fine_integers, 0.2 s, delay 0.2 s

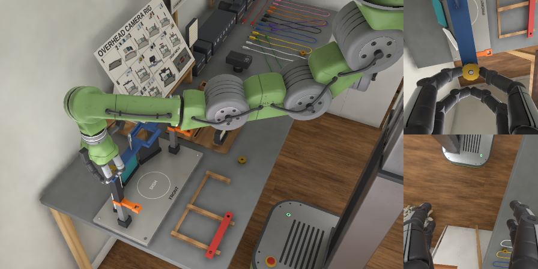R 84 -367 192, 0 0 -100, 98 17 0, 126, tips 18 -74 147, 18 74 147, -18 74 147, -18 -74 147. L 587 474 280, 0 -1 -100, -98 22 0, 22, tips 19 19 146, 18 -19 146, -18 -6 142, -18 6 142. Base. Camera 89 952 1133, 29 -62 -73, -90 -43 0
8441,-36746,19152,-20174,-24040,52,12610,1845,-7385,14667,1842,7367,14673,-1842,7368,14672,-1842,-7369,14672,58741,47401,27978,19546,-24491,34,2204,1917,1885,14627,1842,-1919,14636,-1842,-611,14192,-1842,605,14184,0,0,0

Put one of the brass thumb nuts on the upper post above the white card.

8422,-36763,19149,-20178,-24046,55,12610,1845,-7381,14669,1842,7362,14675,-1842,7362,14675,-1842,-7362,14675,59990,46297,27967,6571,-30715,59,750,1919,408,14047,1642,191,13836,-1842,10,13922,-1842,108,13888,4,-7,-1
